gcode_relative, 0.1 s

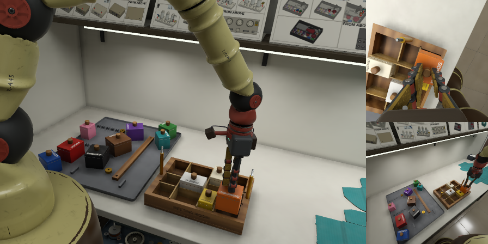R 555 -186 1006, 0 0 -100, -68 -73 0, 19. Base. Camera -55 -549 1545, 65 61 -45, 71 -70 6

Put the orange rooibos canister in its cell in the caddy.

G91 G1 X-1.3 Y-0.2 Z-1.0 A0.0 B0.0 C0.0 S0.0
